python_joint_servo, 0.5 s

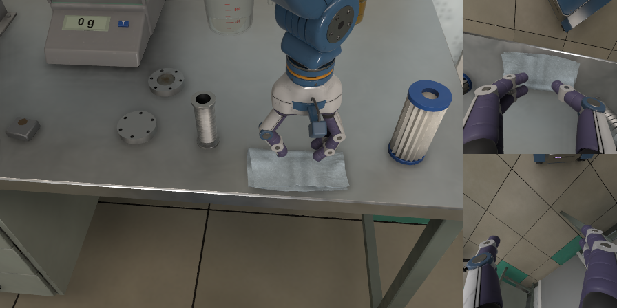R joints 117 0 66 0 -50 -90, 659 -225 92, 0 0 -100, 0 100 0, 126, tips 0 -75 146, 12 74 147, -12 74 147. L joints 122 4 86 -3 -35 -38, 591 251 56, 0 0 -100, -79 61 0, 37, tips 0 27 145, 12 -26 146, -12 -27 146. Torso joints 783. Camera 252 -32 565, 38 52 -77, 78 -63 -4
right.servo_j([2.042, 0.000, 1.149, 0.000, -0.878, -1.571])
right.gripper.move(0.126)
right.move_thumb(0.000, -0.075, 0.146)
right.move_index(0.012, 0.074, 0.147)
right.move_middle(-0.012, 0.074, 0.147)
left.servo_j([2.133, 0.073, 1.505, -0.058, -0.607, -0.669])
left.gripper.move(0.037)
left.move_thumb(0.000, 0.027, 0.145)
left.move_index(0.012, -0.026, 0.146)
left.move_middle(-0.012, -0.027, 0.146)
torso.move(0.783)

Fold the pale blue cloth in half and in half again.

right.servo_j([2.040, -0.001, 1.146, 0.000, -0.880, -1.570])
left.servo_j([2.102, 0.076, 1.497, -0.056, -0.585, -0.730])
left.move_middle(-0.012, -0.026, 0.146)
